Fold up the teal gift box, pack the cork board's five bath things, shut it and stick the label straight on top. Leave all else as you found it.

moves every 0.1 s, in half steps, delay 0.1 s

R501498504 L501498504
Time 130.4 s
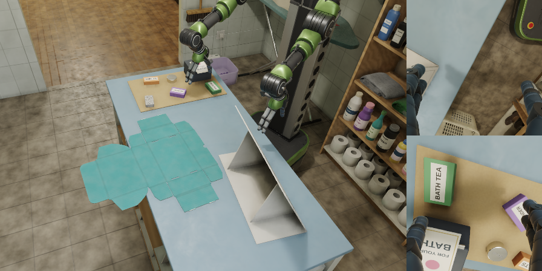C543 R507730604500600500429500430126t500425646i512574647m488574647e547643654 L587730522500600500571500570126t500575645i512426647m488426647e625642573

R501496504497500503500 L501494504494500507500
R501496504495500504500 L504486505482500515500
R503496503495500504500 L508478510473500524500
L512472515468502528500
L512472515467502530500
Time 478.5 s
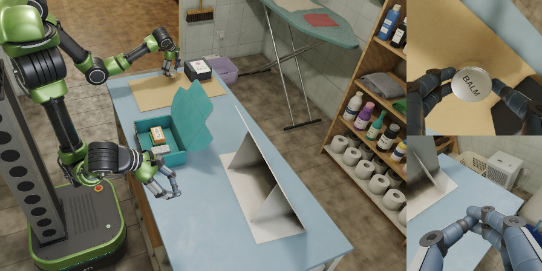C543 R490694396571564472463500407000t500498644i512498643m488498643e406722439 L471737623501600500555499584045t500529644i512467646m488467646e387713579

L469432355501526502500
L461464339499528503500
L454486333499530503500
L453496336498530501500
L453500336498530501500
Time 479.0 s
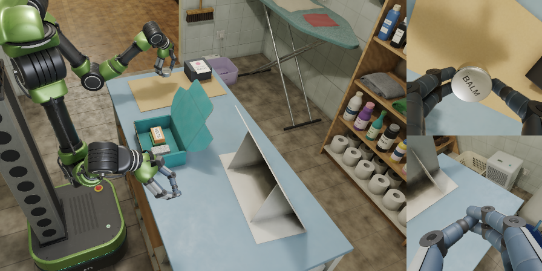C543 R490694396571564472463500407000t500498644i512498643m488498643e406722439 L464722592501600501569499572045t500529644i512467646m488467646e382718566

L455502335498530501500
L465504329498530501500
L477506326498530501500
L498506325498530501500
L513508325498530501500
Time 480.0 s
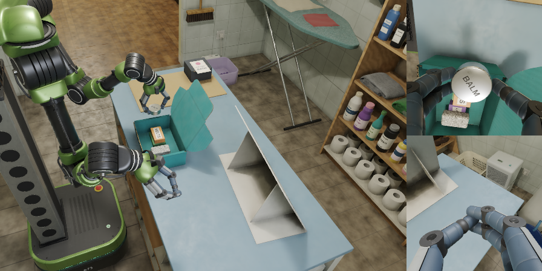C543 R490694396571564472463500407000t500498644i512498643m488498643e406722439 L461724525500600501592499539045t500529644i512468646m488467646e379717546

L512502437
hold
hold
hold
hold
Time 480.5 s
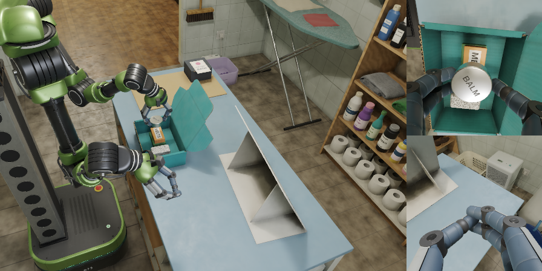C543 R490694396571564472463500407000t500498644i512498643m488498643e406722439 L464725510500600500594500534045t500529644i512468646m488467646e383714539

hold
hold
L498540501
L500578500499502498500
L500588500
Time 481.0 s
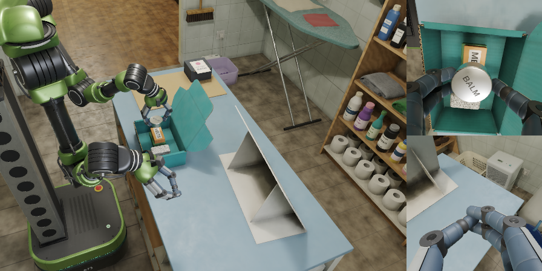C543 R490694396571564472463500407000t500498644i512498643m488498643e406722439 L464725510500600500594500534045t500529644i512468646m488467646e383715540

L499566498t500478493i500521494m500522494
L497534499t500492498i500507499m500508499
Lt500501500i500499500m500499500
L498502501500500500500t500502500i500498500m500498500
Lt500502500i500496500m500496500
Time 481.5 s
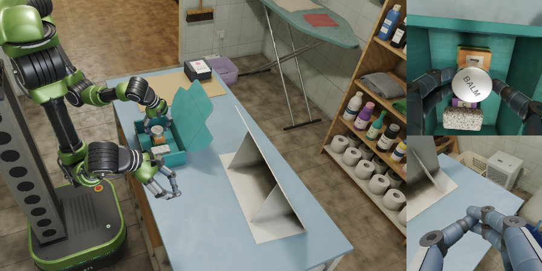C543 R490694396571564472463500407000t500498644i512498643m488498643e406722439 L464738510501600500594500533047t500531644i512467646m488467646e378717542

Lt500503500i500496500m500496500
Lt500510501i500492500m500491500
Li500494500m500494500
Li500496500m500497500
hold
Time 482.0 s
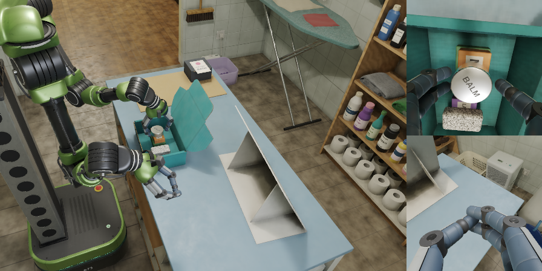C543 R490694396571564472463500407000t500498644i512498643m488498643e406722439 L464739510500600500594500533063t500539645i512460646m488459646e378717542

L496494501
L498474501
L496452501
L489438498
L479436495
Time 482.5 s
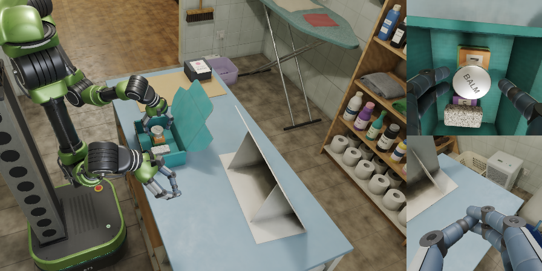C543 R490694396571564472463500407000t500498644i512498643m488498643e406722439 L464735510500600500594500533066t500542645i512459646m488459646e379717542

L473438491
L470442490
L478458494
hold
hold
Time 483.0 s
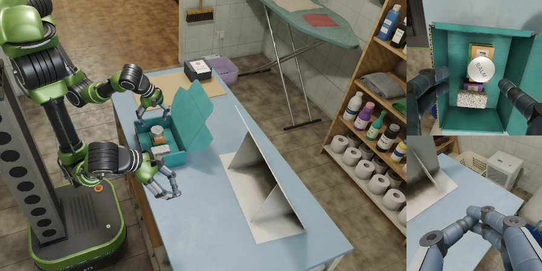C543 R490694396571564472463500407000t500498644i512498643m488498643e406722439 L460723509501600500594499533066t500542645i512459646m488459646e381715539

hold
hold
R498496501 L497498499
R498490501e500492500 L497490499e502492499
R498480501e500482500 L497480499e502482499
R496468501e500468500 L498468501e500468500
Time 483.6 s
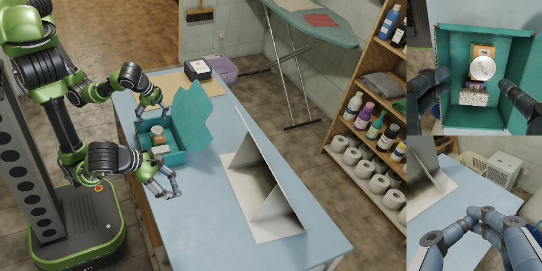C543 R490693396571564472463500407000t500498644i512498643m488498643e406722438 L460722508500600500594500533066t500542645i512459646m488459646e381715539

R496456501e500458500 L496458501e500458500
R496444501e503450497 L496446501e502450499
R496434501e506444493 L496436501e506444498
R496434501e506442493 L498434501e506442498
R498436501e505442496 L498436501e506442498
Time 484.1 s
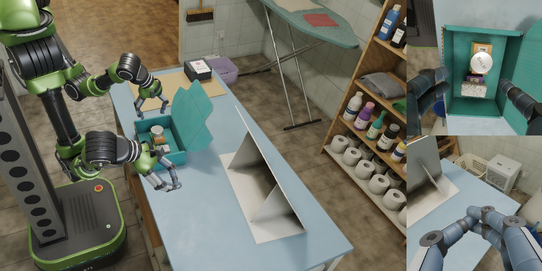C543 R490683396571564472463500407000t500498644i512498643m488498643e406713438 L459712508500600500594500533066t500542645i512459646m488459646e381707539

R498440501e501444497 L498442501e502444499
R498442501e502444499 L496444501e502444499
R496442501e500446500 L496444501e502444499
R496446501e498446501 L496446501e500446500
R496444501e500446500 L498444501e502444499
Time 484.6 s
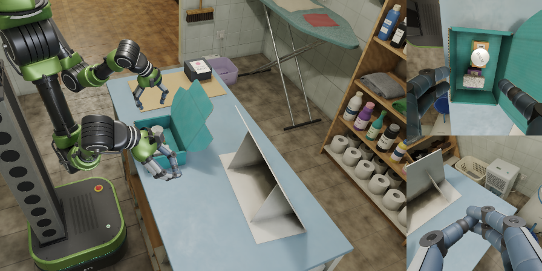C543 R490671396571564472463500407000t500498644i512498643m488498643e407701437 L460700508500600500594500533066t500542645i512459646m488459646e382695538

R496446501e498446501 L498446501e500446500
R496444501e500446500 L498444501e502444499
R496446501e500446500 L496446501e500446500
R496444501e502446499 L496444501e502446499
R496446501e500446500 L496446501e500446500
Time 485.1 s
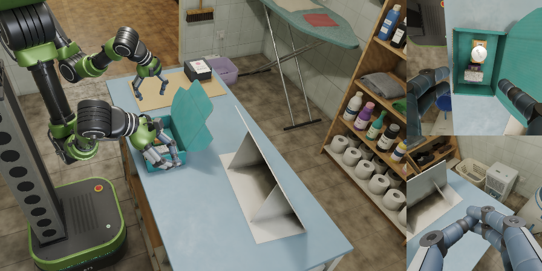C543 R490660396571564472463500407000t500498644i512498643m488498643e407690438 L460688508500600500594500533066t500542645i512459646m488459646e382684538

R496444501e500446500 L498446501e502446499
R498444501e500446500 L498446501e502446499
R498444501e500446500 L496446501e502446499
R498444501e502446499 L496444501e502446499
R496446501e500446500 L496446501e500446500
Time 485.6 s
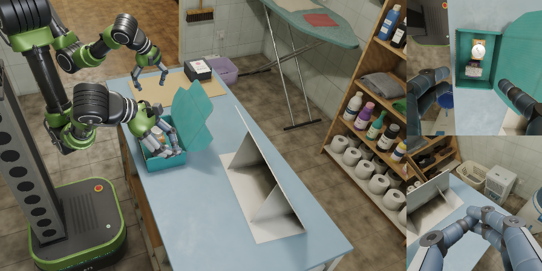C543 R490649396571564472463500407000t500498644i512498643m488498643e407679438 L460677508500600500594500533066t500542645i512459646m488459646e382672538

R496444501e500446500 L496446501e502446499
R496446501e498446501 L496446501e500446500
R496444501e500446500 L496446501e500446500
R496450501e497448503 L498450501e500446500
R496456501e494450507 L498458501e496448501
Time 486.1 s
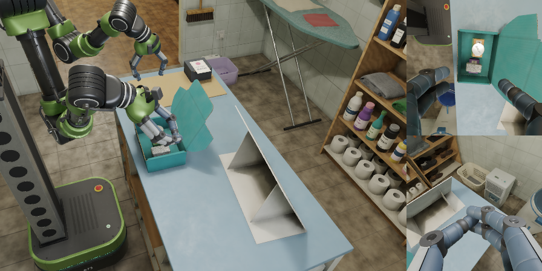C543 R490638396571564472463500407000t500498644i512498643m488498643e406668438 L460666508500600500594500533066t500542645i512459646m488459646e382661538

R496468501e494462507 L498468501e496460501
R496480501e497476503 L496480501e498476501
hold
L496496501
hold
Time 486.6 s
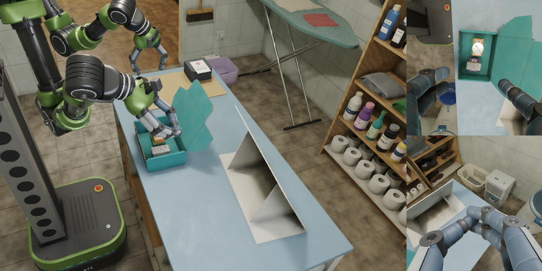C543 R490633396571564472463500407000t500498644i512498643m488498643e405661439 L460662508500600500594500533066t500542645i512459646m488459646e381654539

hold
B500499500
B496493498
B490483496
R496498495 B483470493
B478460491
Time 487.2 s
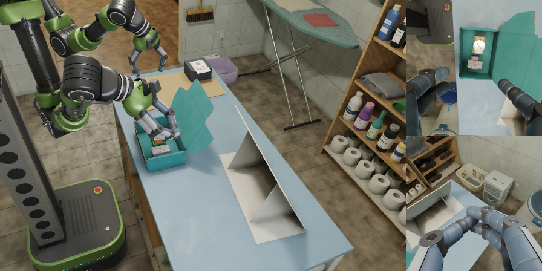C543 R489632392571564471462499407000t500498644i512498643m488498643e405661435 L459662504500600499595500533066t500542645i512459646m488459646e381654535

B474452489
B471448488
B470447487
B472451488
B476458490
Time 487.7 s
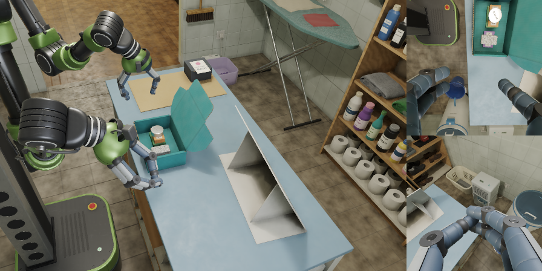C543 R481633354570565469459500409000t500498644i512498643m488498643e399661405 L456661468500600500596500529066t500542645i512459646m488459646e379654507

B481467492
B488478494
hold
hold
hold
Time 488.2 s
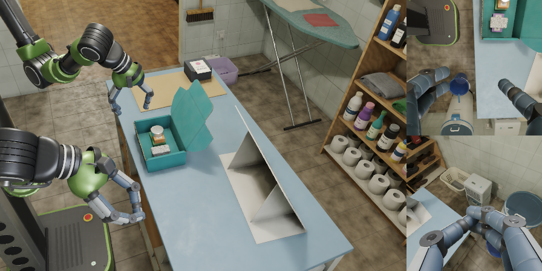C543 R476633338569564467457500410000t500498644i512498643m488498643e395661387 L453661452500600500596499527066t500542645i512459646m488459646e377654489

hold
hold
hold
hold
hold
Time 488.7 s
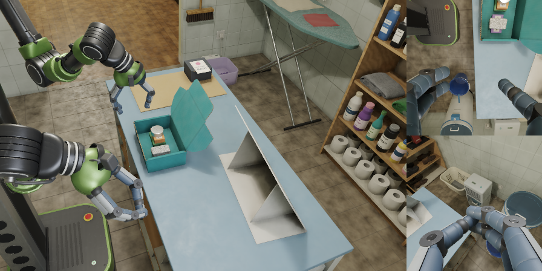C543 R476633339569564467457500410000t500498644i512498643m488498643e395661388 L454661453500600500596500527066t500542645i512459646m488459646e378654489

hold
hold
L497498503
R496498500
hold
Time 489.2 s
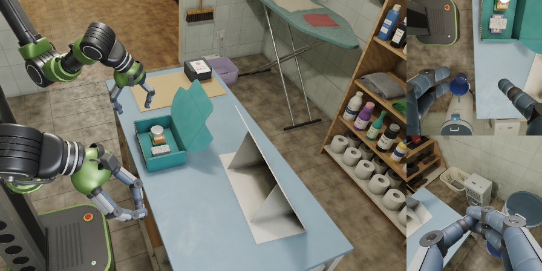C543 R476633340569564467457500410000t500498644i512498643m488498643e395661388 L454661454500600500596500527066t500542645i512459646m488459646e378654489

hold
hold
hold
hold
hold
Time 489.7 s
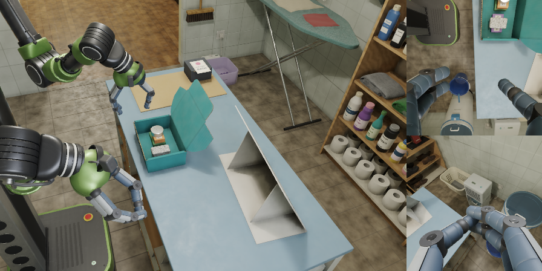C543 R476633339569564467457500410000t500498644i512498643m488498643e395661387 L454661453500600500596500527066t500542645i512459646m488459646e378654489

hold
L514512525502458493500t500503500i500498500m500498500
L530524550502416484500t500504500i500496500m500496500
L547532572499384477500t500505500i500496500
L552534578497378469500i500496500m500496500
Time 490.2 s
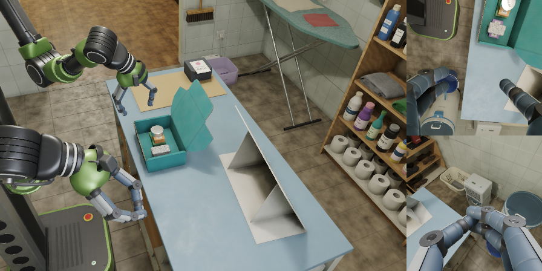C543 R476633339569564467457500410000t500498644i512498643m488498643e395661387 L457664458505600501586496551071t500545645i512457646m488457646e378654489

L555534580488384459500t500504500i500496500m500496500
L553536580482394449500i500496500
L548536580471402443500t500504500i500495500m500495500
L547536582462404442500
L549536582450404442500
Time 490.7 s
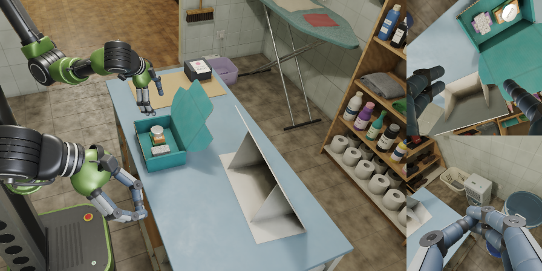C543 R476633339569564467457500410000t500498644i512498643m488498643e395661387 L470671473534594502520491598082t500550645i512451646m488451646e378655493

L552536583437400443500
L554538582428394447500
L551536581422390453500
L544530569429400466500
L535522555439416477500
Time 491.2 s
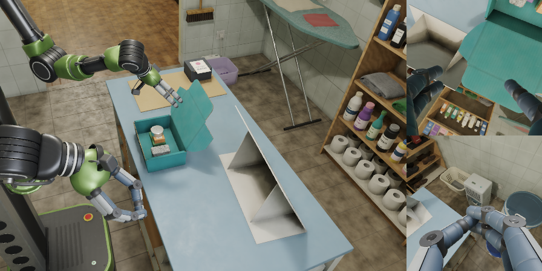C543 R476633339569564467457500410000t500498644i512498643m488498643e395661387 L482679490566575499454541579085t500551645i512449646m488449646e375658502

L528516545448430484500
L528516543452432487500
L536522553446418493500
L544528564437402499500
L553532576442404510500
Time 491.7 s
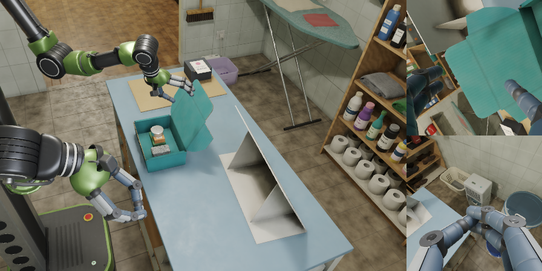C543 R476633339569564467457500410000t500498644i512498643m488498643e395661387 L490684500571570511430568523085t500551645i512449646m488449646e380656506

L553530576453420516500
L537520556470452516500
L516508530484476508500
hold
hold
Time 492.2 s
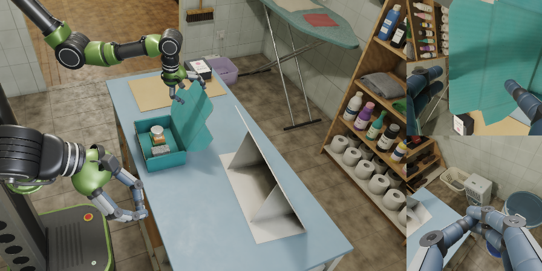C543 R477633339569564467457500410000t500498644i512498643m488498643e395661387 L499689512557580520425560472085t500551645i512449646m488449646e394649511

L496498500
hold
hold
hold
hold
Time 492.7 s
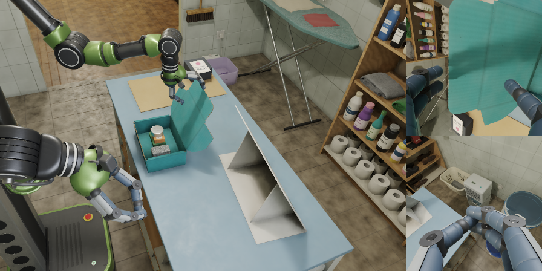C543 R476633339569564467457500410000t500498644i512498643m488498643e395661387 L498689511557580520426560472085t500551645i512449646m488449646e394649511

L523510504500502506500
L546524508499504513500
L563534514498502516500
L559536518497502514500t500495500i500505500m500505500
L536530514497500510500t500494500
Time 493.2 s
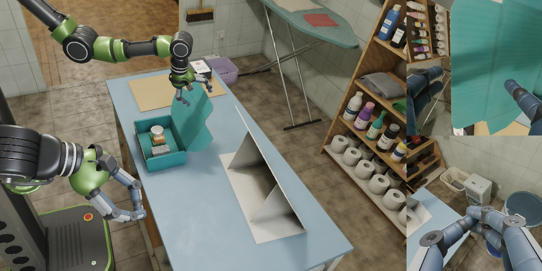C543 R476633339569564467457500410000t500498644i512498643m488498643e395661387 L506693512552583519421555473085t500551645i512449646m488449646e403642511

L509522505t500490500i500509500m500509500
L481510495502500493500t500498500i500502500m500502500
L463502489504500483500t500492500i500507500m500507500
L441492480511500472500t500481498i500515499m500515499
L424484472513500463500t500469493i500524497m500524497
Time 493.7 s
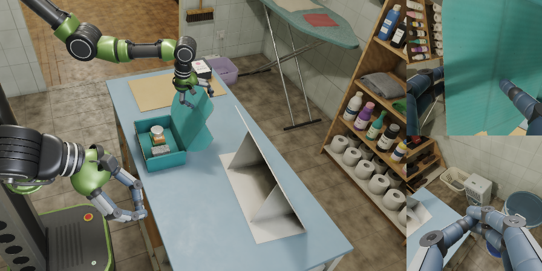C543 R476633339569564467457500410000t500498644i512498643m488498643e395661387 L505697512555581520424559473061t500538645i512460646m488460646e401644511

L406480464517500457500t500497500i500504500m500504500
L391480459519500454500t500507502i500499501m500499501
L377486454519500454500t500516504i500494502m500493502
L368492453516500457500t500507501i500497501
L366504454513500463500t500502500
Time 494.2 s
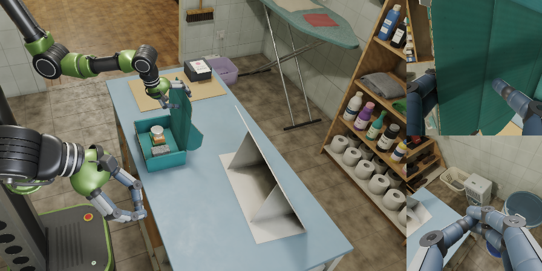C543 R476633339569564467457500410000t500498644i512498643m488498643e395661387 L487693505575560527443580481052t500535645i512466647m488466647e375659509

L374516459510500470500
L391526463509500479500m500501500
L418528472506500487500
L473508491501500497500i500501500
L531486514498500505500
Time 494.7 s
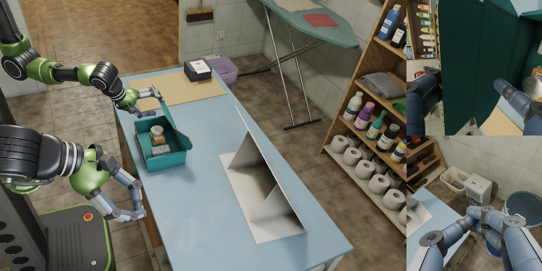C543 R476633339569564467457500410000t500498644i512498643m488498643e395661387 L464696497584545530458590486054t500536645i512465647m488465647e345665513

L588470532494500513500m500502499
L619472541494500517500
L636480550494500517500i500502499
L627490551494500513500t500496500i500505499m500500501
L584500538499500498500t500495500i500505499m500499500
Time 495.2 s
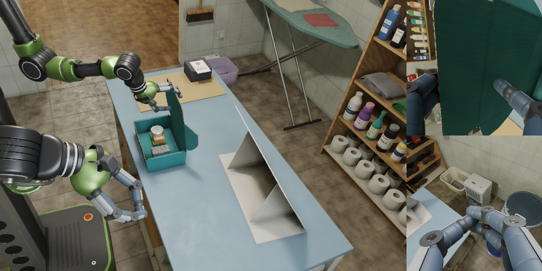C543 R476633339569564467457500410000t500498644i512498643m488498643e395661387 L484693504580553529450585483052t500536645i512466647m488467646e362663509

L533508519505500481500t500492500i500509500
L492516501512500465500t500501500i500511500
L476520494517500455500t500494499i500504500m500506500
L474526493522500446500t500482494i500515496m500516497
L477534496524500441500t500471489i500524493m500525494
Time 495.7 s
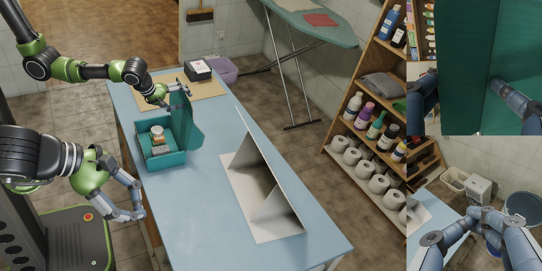C543 R476633339569564467457500410000t500498644i512498643m488498643e395661387 L491694506587537532465593488046t500530645i512467647m488467646e366662509

L482534498526500434500t500471488i500528492m500526493
L483530500527502431500t500479491i500526492m500525493
L488516496524502435500t500486495i500518495m500517495
L484510491521504444500t500489497i500514497m500512497
L472504483512504465500t500489496i500514496m500513496
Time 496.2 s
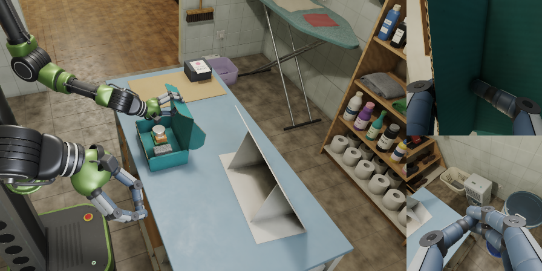C543 R477633339569564467457500410000t500498644i512498643m488498643e395661387 L489698507593490535509600505000t500505637i512488642m488488642e355664510

L458504480t500489497i500514496m500512497
L451514480499502498500t500494499i500510497m500509498
R497502510498498501500t500520487m500488494 L455532483498502505500t500497500i500506499m500505499
R503520546488482503500t500513491i500495497m500494496 L470548488496500512500t500500499i500502499m500502499
R508544591475464503500t500502498i500503502m500503501 L483562496495500515500t500500499
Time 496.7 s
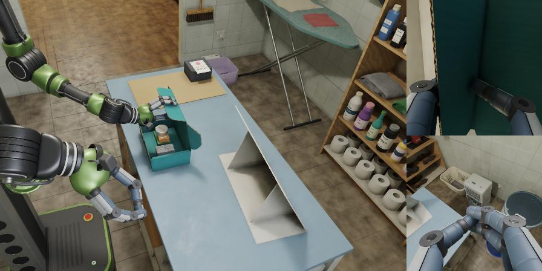C543 R476633339569564467457499410000t500498644i512498643m488498644e395661388 L481700503592481533518598507000t500502638i512487645m488487645e350664511

R512562630467450502500t500485501i500518504m500518503 L497564503494500517500t500503500i500503498m500503498
R515570649462444502500t500493501i500510504m500511503 L505564507494500517500t500504500i500506497m500506497
R517572652460442501500t500486501i500517503m500517503 L506548509495500515500t500505501i500507497m500507497
R518574650459440499500t500496501i500506501m500506501 L502524506495500510500t500505501i500505497m500505497
R512574646458436497500t500489500i500512500m500512500 L488492503495500515500t500520505i500491500m500491500
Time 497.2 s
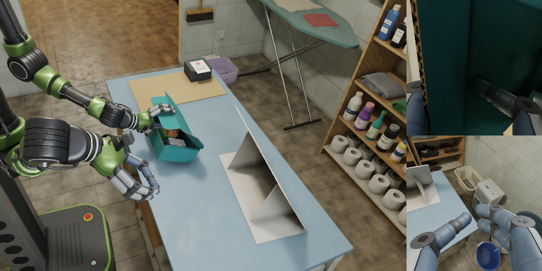C543 R480646366578559478491475404010t500486645i512512646m488512646e387664402 L481710503594492533507600504008t500507638i512481645m488481645e352664510

R509572645456432498500t500496500i500504500m500504500 L475462497492500523500t500518506i500495500m500494500
R509572643454428499500t500489500i500511500m500511500 L467428492487500533500t500524506i500484502m500483502
R512572639454426499500t500484500i500516500m500517500 L460408486483500539500t500521503i500482501m500482501
R514574640454422497500t500482500i500519500m500519500 L446398478483500543500i500485501m500485501
R515574642453418495500i500514500m500514500 L428406481481502544500m500491501
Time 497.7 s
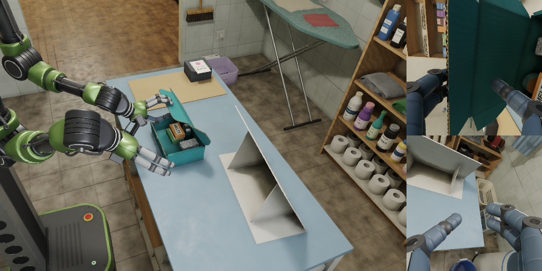C543 R484661396584554500535446423040t500471646i512527646m488528647e375665411 L476700502593513534488599496052t500535645i512466646m488466646e346665512

R513572643452416493500 L416440522471508541500t500504500
R509570643452414493500 L413476573458512536500t500499500i500501500m500501500
R505568644455412494500 L418502614448514531500t500499500m500502500
R506568646457412493500 L431510630443514531500
R509568645459410495500 L454512636443512531500
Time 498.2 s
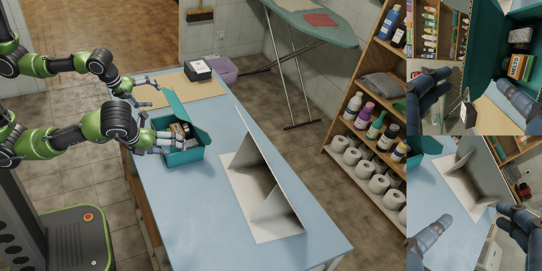C543 R487677426577556531563426478059t500461645i512538646m488538646e375665410 L460693512587546519459588474061t500539645i512462646m488461646e335665515

R512572641462414496500 L483514638445512535500
R515574638468424502500 L515514638449508533500
R515572632477440507500 L537512632456506530500
R509550595486462508500 L533506596469502521500
R501524551 L517502554
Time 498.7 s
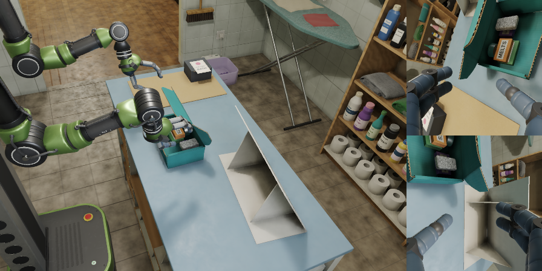C543 R491692456553567553561427531060t500461645i512538646m488538646e389664412 L460696539574567492439561450060t500539645i512462646m488462646e349665517

hold
R491496499 L494496500
hold
hold
hold
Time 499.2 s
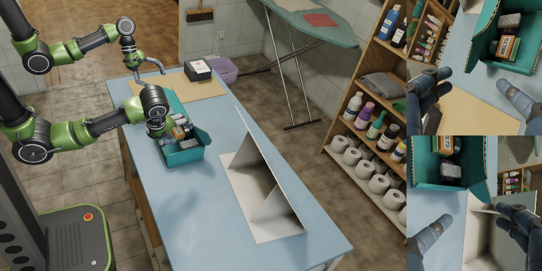C543 R490694460550568554560428535060t500461645i512538646m488538646e392664414 L460696543572569489437558448060t500539645i512462646m488462646e355664521

R503502501
R504502499 L503502501
L502500499
hold
R499498498
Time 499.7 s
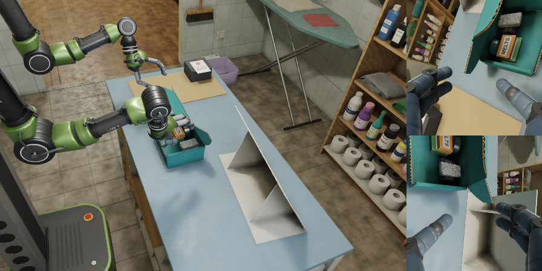C543 R491694460550568554561428535060t500461645i512538646m488538646e393664414 L462697543572569490437557448060t500539645i512462646m488462646e356664521

hold
hold
hold
B501499500
B508495504
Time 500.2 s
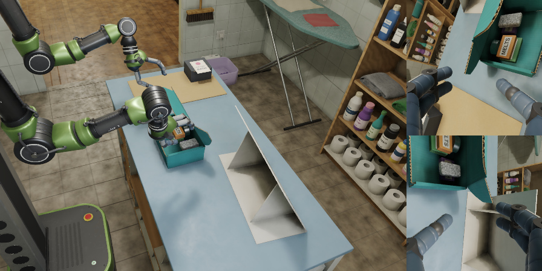C543 R491694460550568554561428535060t500461645i512538646m488538646e393664414 L462697543572569490437557448060t500539645i512462646m488462646e356664521

B520487512
B533480519
B539476522
B536477520
B526483514
